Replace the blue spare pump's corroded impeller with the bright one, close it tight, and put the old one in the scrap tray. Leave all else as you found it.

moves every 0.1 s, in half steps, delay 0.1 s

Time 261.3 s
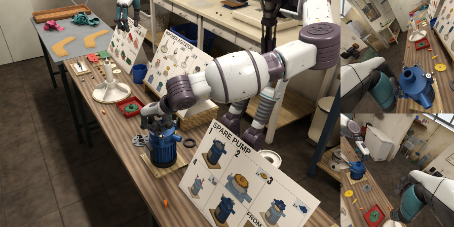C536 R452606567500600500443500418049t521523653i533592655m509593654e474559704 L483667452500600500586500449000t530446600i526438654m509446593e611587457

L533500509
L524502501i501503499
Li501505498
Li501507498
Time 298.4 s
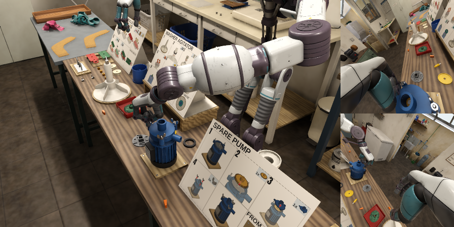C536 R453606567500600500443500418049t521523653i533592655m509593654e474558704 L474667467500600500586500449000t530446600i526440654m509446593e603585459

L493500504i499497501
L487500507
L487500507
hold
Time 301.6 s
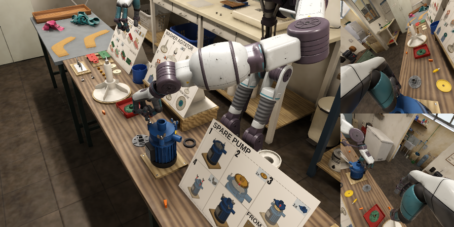C536 R452606567500600500443500418049t521523653i533592655m509593654e474558704 L473667476500600500586500449000t530445600i525438654m509446593e603584459

Li503514494
Li503514494
hold
Li501514494
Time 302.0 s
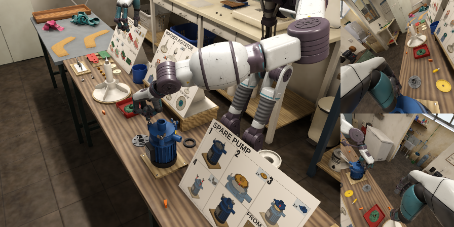C536 R452606567500600500443500418049t521523653i533592655m509593654e474558704 L473667477500600500586500449000t530445600i528441653m509446593e603584459

hold
Li502516493
L508498488
L511498488
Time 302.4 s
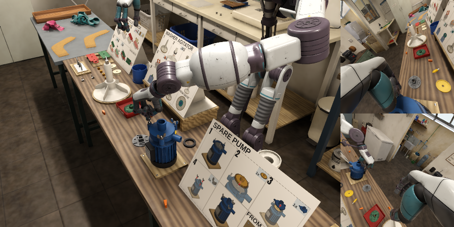C536 R452605567500600499443500418049t521523653i533592655m509593654e474558704 L473667477500600500586500449000t530445600i526442653m509446593e603584459

Li503515493
L507498490i503512494
Li502510495
hold
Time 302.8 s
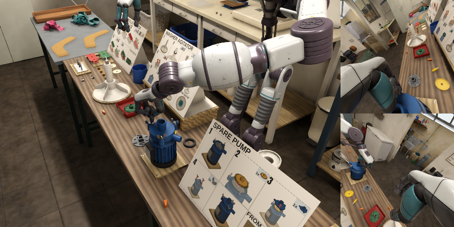C536 R453605566500600500443500418049t521523653i533592655m509593654e474558704 L475667475500600500586500450000t530446600i528450650m509446593e604583459

Li502507496
Li501506497
L507500496
L513500495i501503499
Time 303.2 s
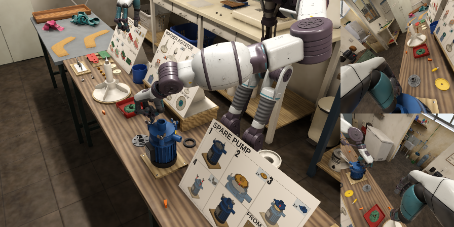C536 R452606567500600500443500418049t521523653i533592655m509593654e474558704 L475667475500600500586500449000t530447600i528452649m509446593e604583459

L511500497
Li499502499
Li496498501
Li496494503
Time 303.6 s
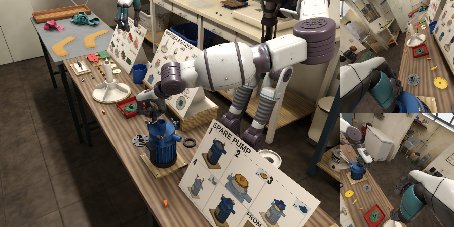C536 R453606567500600500443500418049t521523653i533592655m509593654e474558704 L477667475500600500586500449000t530447600i529449650m509446593e606583458

Li497494502
Li499496501
L504498496
L514498488
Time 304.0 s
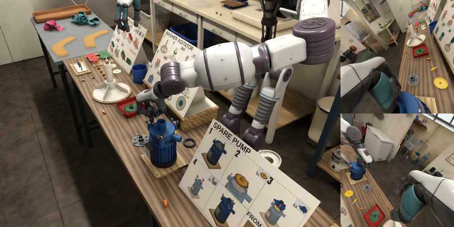C536 R452606567500600500443500418049t521523653i533592655m509593654e474558704 L477667475500600500586500449000t530447600i526441653m509446593e606583458

L516500480
L511500474i500498501
L502500474e499498501
L495500479i500499500
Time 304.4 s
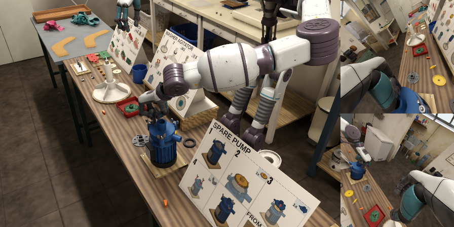C536 R453605567500600500443500418049t521523653i533592655m509593654e474558704 L479667471500600500586500449000t530446600i526439654m509446593e608584457

L491500486
L494502492i499500500
hold
hold
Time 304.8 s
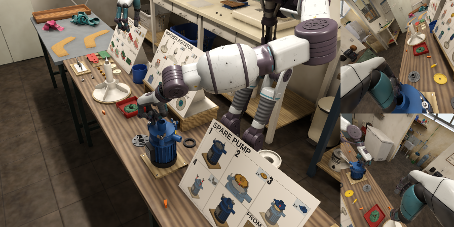C536 R453606567500600500443500418049t521523653i533592655m509593654e474558704 L478667469500600500586500449000t530446600i526441653m509446593e607584458

hold
hold
L493500493
L488500489
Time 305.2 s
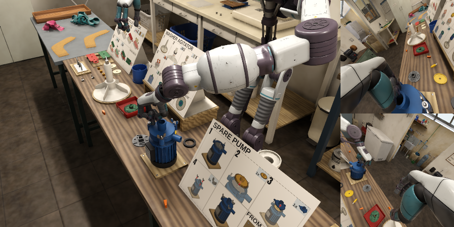C536 R453605567500600500443500418049t521523653i533592655m509593654e474558704 L478667469500600500586500449000t530446600i526441653m509446593e607584458

L490500490
Li499498501
hold
Li499497501
